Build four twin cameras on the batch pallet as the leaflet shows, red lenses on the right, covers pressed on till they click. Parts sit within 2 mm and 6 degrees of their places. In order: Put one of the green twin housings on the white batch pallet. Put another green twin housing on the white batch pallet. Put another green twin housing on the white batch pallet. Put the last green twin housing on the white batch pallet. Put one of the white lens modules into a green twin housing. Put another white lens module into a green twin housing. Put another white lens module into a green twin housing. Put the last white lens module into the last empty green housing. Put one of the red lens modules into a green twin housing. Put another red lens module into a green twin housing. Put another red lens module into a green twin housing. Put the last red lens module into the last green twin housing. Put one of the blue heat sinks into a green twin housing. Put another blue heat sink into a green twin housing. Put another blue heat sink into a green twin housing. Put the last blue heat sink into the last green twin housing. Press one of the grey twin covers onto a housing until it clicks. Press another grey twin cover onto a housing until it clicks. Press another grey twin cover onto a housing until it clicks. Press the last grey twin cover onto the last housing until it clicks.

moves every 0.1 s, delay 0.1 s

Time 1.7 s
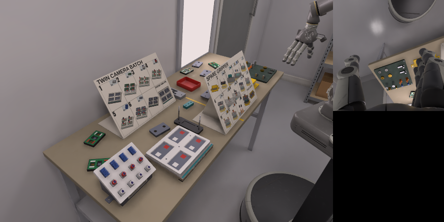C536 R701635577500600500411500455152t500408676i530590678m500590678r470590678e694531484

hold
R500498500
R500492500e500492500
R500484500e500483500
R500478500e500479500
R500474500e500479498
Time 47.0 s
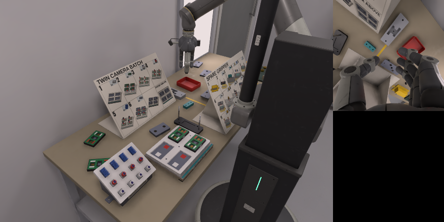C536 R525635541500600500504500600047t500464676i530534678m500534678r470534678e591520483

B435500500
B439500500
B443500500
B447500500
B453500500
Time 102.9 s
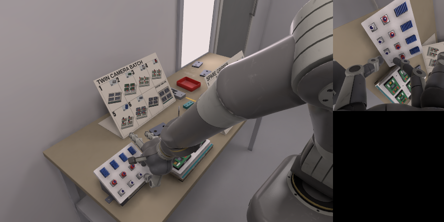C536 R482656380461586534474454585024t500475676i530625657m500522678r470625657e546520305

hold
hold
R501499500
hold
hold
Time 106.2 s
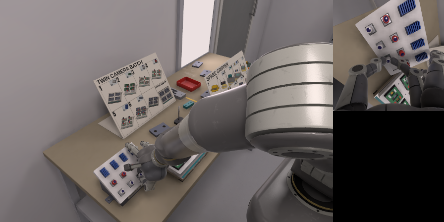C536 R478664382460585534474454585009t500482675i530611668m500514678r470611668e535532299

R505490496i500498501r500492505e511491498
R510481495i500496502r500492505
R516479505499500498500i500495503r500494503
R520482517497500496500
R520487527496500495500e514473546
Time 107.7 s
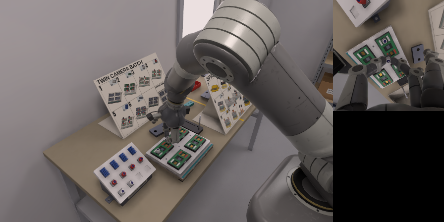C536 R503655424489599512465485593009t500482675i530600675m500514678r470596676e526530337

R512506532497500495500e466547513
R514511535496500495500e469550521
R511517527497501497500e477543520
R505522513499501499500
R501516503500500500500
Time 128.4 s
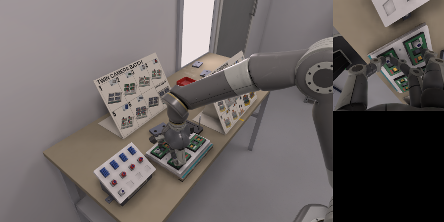C536 R509667404499600506465494594009t500482675i530595677m500513677r470595676e578546350

hold
hold
hold
R500500500t500506498m500492497
Rt500502499m500497499
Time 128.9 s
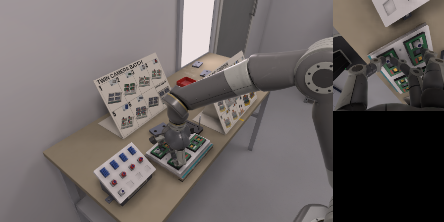C536 R509667404499600505465494594009t500482675i530595677m500514677r470595676e578546350

Rt500499500m500501500
Rt500497500m500502500
Rt500496500m500503500
Rt500495500m500503499
hold
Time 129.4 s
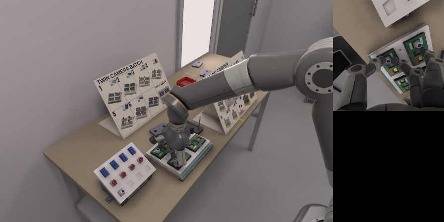C536 R509667404499600505465494594013t500480675i530595677m500516678r470595676e578546350

Rt500496500m500502500
R500495500
R500485499
R495476493501500501500t500500501i500512494m500503500r500512494
R484473480503500504500i500517491r500519489
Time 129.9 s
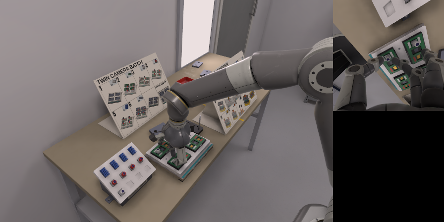C536 R509663404498600506465494594021t500475675i530595676m500519677r470595676e579545349

R474477468506499507500i500517490m500503501r500520488
R468485461508499510500i500516489r500516489
R465491459509499512500i500513490r500512491
R465495459509499513500i500511491r500509493
R465496459509500513500i500507494
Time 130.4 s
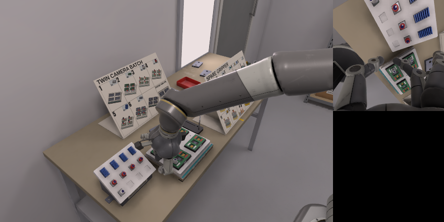C536 R493654385481596519467476591024t500476676i530619662m500522678r470620661e584540337

R465497459510500512500
R464499460509499512500
R463502463507499511500
R467507472505499508500
R476514487503500504500
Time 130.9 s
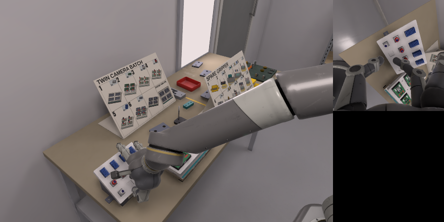C536 R473653364462586532473456586023t500476676i530624657m500522678r470624657e582540328

R485515499502500502500
R494509503
hold
hold
hold
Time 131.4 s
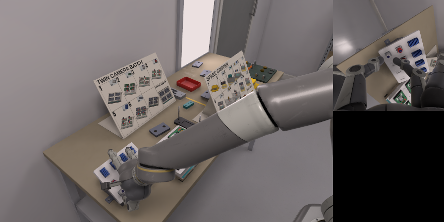C536 R467658362459585535474453585023t500476676i530624657m500522678r470624657e575542326

hold
R498506503
R495511505
R494512505
R496509503
R497506503
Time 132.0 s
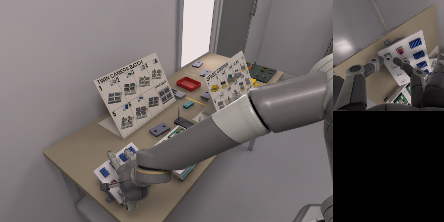C536 R466661364460585534474453585023t500476676i530624657m500522678r470624657e572544327

R497505502
R499503501
hold
hold
hold
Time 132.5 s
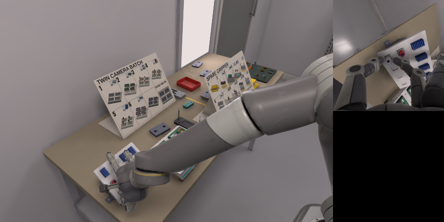C536 R465664365460585535474453585023t500476676i530624657m500522678r470624657e570545327

Rt500504500m500495500
Rt500505500m500494500
hold
Rt500505500m500494500
Rt500505500m500494500
Rt500505500m500494500
Rt500502499m500496498
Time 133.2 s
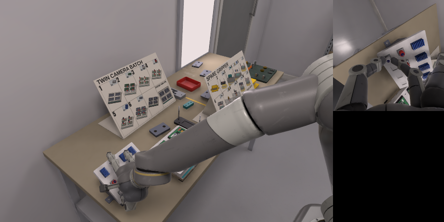C536 R465664365459585535474453585011t500481676i530624657m500515679r470624657e570545327

Rt500505497i500495504m500491495r500497502
Rt500508496i500493506m500486493r500493506
Ri500492506m500487494r500492507
Rt500508497i500492506m500487495r500492506
Ri500492506r500492506
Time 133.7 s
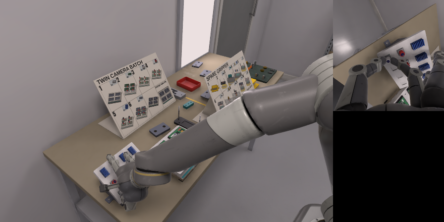C536 R465664365459585535474453585009t500482675i530617663m500514678r470618663e570545327

Ri500492505r500492506
Ri500492505r500492505
Ri500492505r500492505
R501498500i500492505r500496502
R505490496i500492505r500495503
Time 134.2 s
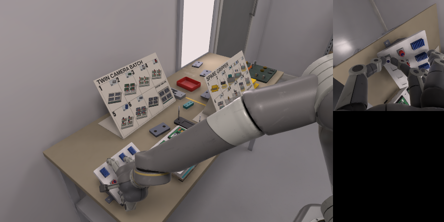C536 R465664365459585535474453585009t500482675i530606671m500514678r470605671e570545327

R511481494i500491504r500495503
R522476502498500498500
R532477515497500496500
R536485528496500495500
R537493535495500494500
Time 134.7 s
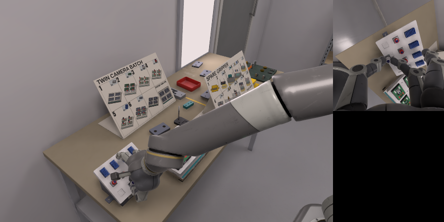C536 R476654368462587532473456586009t500482675i530595675m500514678r470601674e581540328

R536499540494500493500i500499501
R535501541494501492500
R534501541494501491500
R534501541493500491500
R535501541493500491500
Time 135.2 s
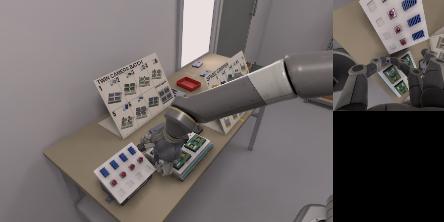C536 R495653389475594523468470590009t500482675i530595676m500514678r470600674e589538334

R534501541494501491500
R534502541494501491500
R534502541494500492500
R535503541494500493500
R534505540495501493500
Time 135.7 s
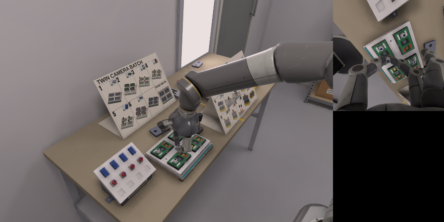C536 R512654410489599512465485593009t500482675i530594676m500514678r470600674e588541344

R531510537496501494500
R527516533497500495500
R516521520499500497500
R505522508
R501514501
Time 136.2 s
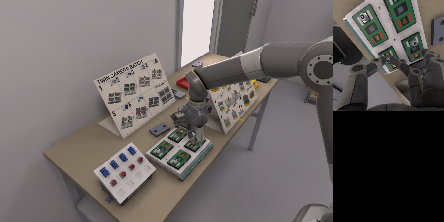C536 R528662428498600505465495593009t500482675i530594676m500514678r470600674e584546356

hold
hold
hold
R499500500
hold
hold
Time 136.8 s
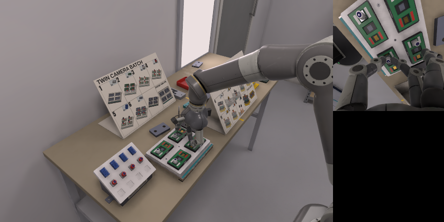C536 R528665428498600506465494593009t500482675i530594676m500514678r470600674e583547357

hold
hold
R500500499
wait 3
R500502500
R500504500
R500505500
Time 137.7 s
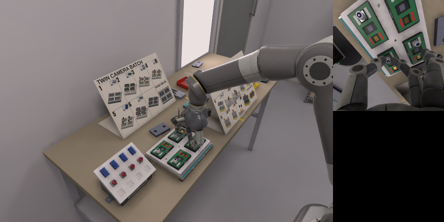C536 R528665428498600506465494593009t500482675i530594676m500514678r470600674e583547357

R500504500
R500504500
R500503500
R500503500
hold
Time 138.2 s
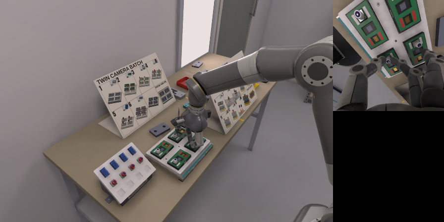C536 R528667428498600506465494593008t500482675i530594676m500514678r470600674e582547358

hold
R501502500
R501501500
hold
hold
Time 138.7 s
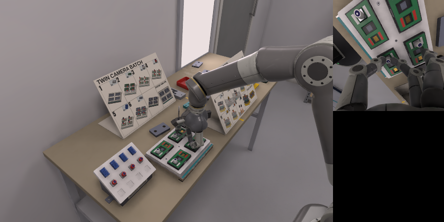C536 R528667428498600506465494593009t500482675i530594676m500514678r470600674e583547358

R500500499
hold
R499500499
hold
R499499500
R499499501
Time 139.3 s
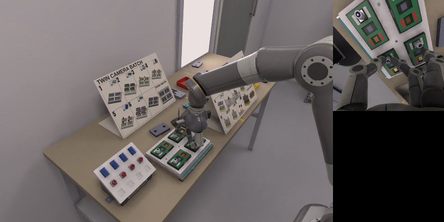C536 R528667427498600506465494593009t500482675i530594676m500514678r470600674e582547358

R499500501
hold
R500500502e503500504
hold
R501500501
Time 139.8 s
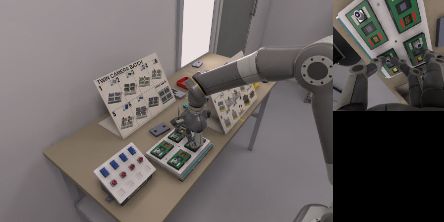C536 R527667428498600506465494593009t500482675i530594676m500514678r470600674e583547359

R501500500
hold
R500500499
R499501499
hold
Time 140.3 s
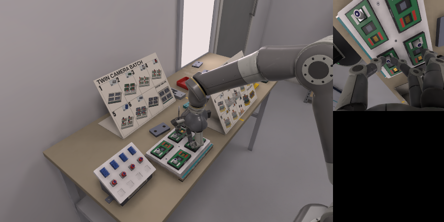C536 R528667428498600506465494593009t500482675i530594676m500514678r470600674e583547359

R500501500
R500502500
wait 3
R500501500t500504499m500494498
R500500500t500499500m500499500
Rt500498500m500501500
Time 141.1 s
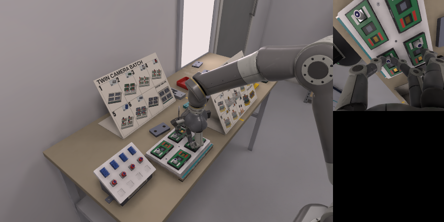C536 R527667428498600505465494593009t500482675i530594676m500514678r470600674e583547359

Rt500497500m500502500
Rt500496500m500504500
Rt500494500i500509496m500507499r500507496
Rt500493500i500519490r500514491
Rt500493501i500523486m500504500r500518488
R500496499t500494501i500519487r500516488
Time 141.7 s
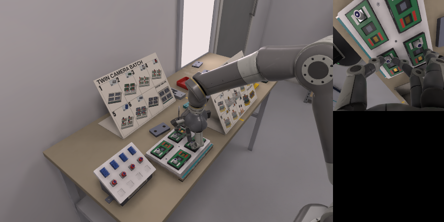C536 R527667428498600506465494593019t500478675i530599675m500520678r470603673e583547359

R500485499t500495501r500511491
R495476494501500501500t500501500i500508493
R483471484503500504500t500503500r500505496
R471474474505500507500
R463480469507499510500i500502498r500505496
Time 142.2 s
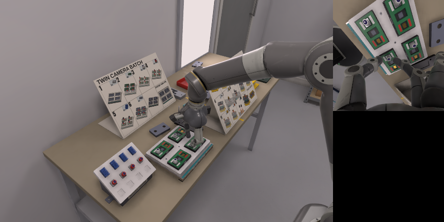C536 R526660426497600507465492593027t500472676i530622659m500523678r470619662e586544353

R460486467509499512500
R460489466510499512500
R459491465510499513500r500501499
R458492467509500513500r500502498
R459494468508500512500
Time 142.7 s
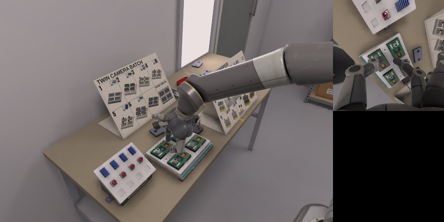C536 R502650406474594524468469589024t500475676i530624657m500523678r470623659e591539339

R459497470507499510500
R463503477506499507500r500503497
R473511490504499504500
R484514500
R494509503500500501500
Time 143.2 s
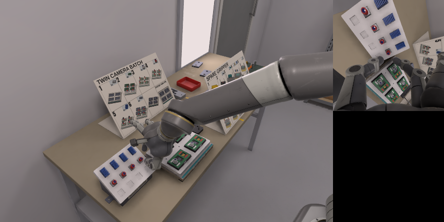C536 R483649393461586534473454585024t500475676i530624657m500523678r470623659e585539335

hold
R501499500500500501500
hold
R500500501
hold
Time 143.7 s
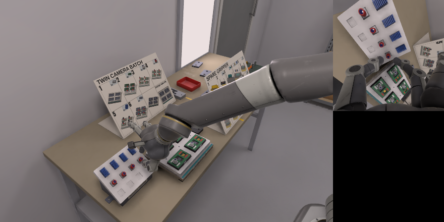C536 R480653394459585534474454585024t500475676i530624657m500523678r470622659e583540335

R500500500
hold
R498505502
R496510505
R495512505
R496510504
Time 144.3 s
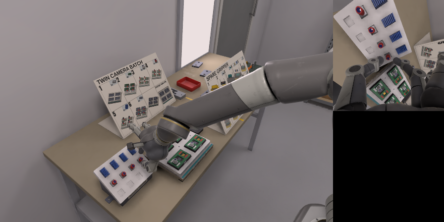C536 R479656395460585534474454585024t500475676i530624657m500523678r470622659e581541337

R497507503
R498506502
R498503501
hold
hold
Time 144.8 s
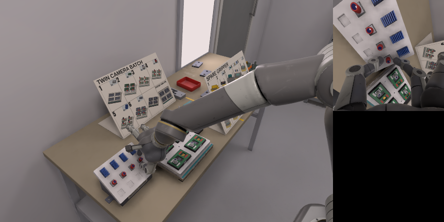C536 R477659396459585534474454585024t500475676i530624657m500523678r470622659e578542338

Rt500502500m500497500r500502498
Rt500505500m500495500
Rm500495500
Rt500505500m500495500
Rt500505500m500495500
Rt500505500m500495500
Rt500505500m500494500
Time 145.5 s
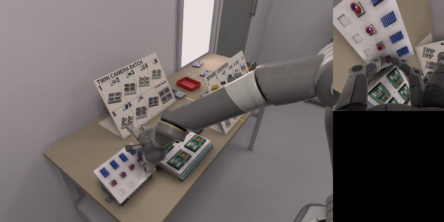C536 R477659396459585534474454585011t500481676i530624657m500516679r470621660e578542338

Rt500502499i500499501m500495498
Rt500505498i500495504m500491496r500500499
Rt500508496i500493506m500486493r500496504
Ri500492506m500487494r500493506
Rt500509496i500492506m500486494r500493506
Ri500492506r500493505
